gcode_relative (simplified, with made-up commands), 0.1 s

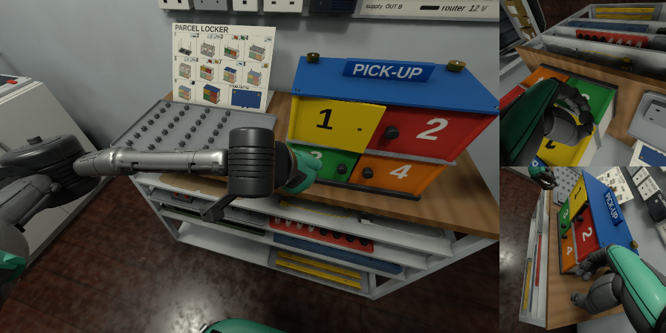R 452 -400 283, 0 0 -100, 50 87 1, 25, tips 15 27 125, 24 67 126, 6 67 125, -10 41 66, -21 39 60. L 448 46 169, 89 25 -37, 6 76 65, 15, tips 15 -32 124, 23 -62 125, 6 -62 125, -10 -43 56, -22 -42 51. Base. Head 15 40. Camera 142 23 480, 64 20 -74, 26 -96 -4

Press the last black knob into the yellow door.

T1 G91 G1 X0.0 Y0.0 Z0.0 A0.0 B0.0 C0.0 S24.6
T2 G91 G1 X0.9 Y-13.8 Z4.8 A2.4 B-2.3 C-2.2 S0.4
